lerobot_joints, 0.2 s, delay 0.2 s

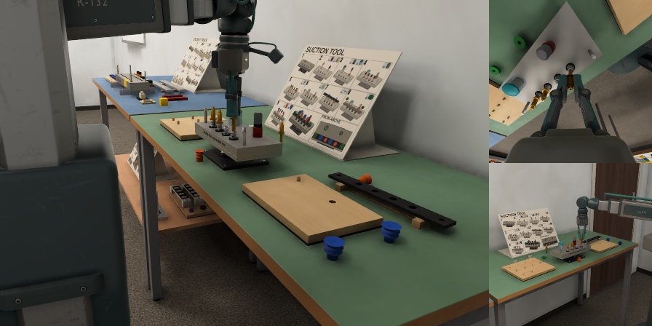R joints 57 94 44 44 0 -94 68, 346 -460 939, 0 0 -100, -82 57 0, 11. Torso joints 638. Base. Camera -490 -168 1109, 89 -34 -32, -35 -94 2
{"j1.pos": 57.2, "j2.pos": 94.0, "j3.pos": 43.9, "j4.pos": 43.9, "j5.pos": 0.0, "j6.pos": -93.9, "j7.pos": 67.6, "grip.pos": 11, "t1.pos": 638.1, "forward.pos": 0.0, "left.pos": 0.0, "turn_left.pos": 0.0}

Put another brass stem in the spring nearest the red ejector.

{"j1.pos": 57.1, "j2.pos": 91.8, "j3.pos": 43.3, "j4.pos": 43.3, "j5.pos": 0.0, "j6.pos": -91.6, "j7.pos": 67.7, "grip.pos": 8, "t1.pos": 638.1, "forward.pos": 0.0, "left.pos": 0.0, "turn_left.pos": 0.0}
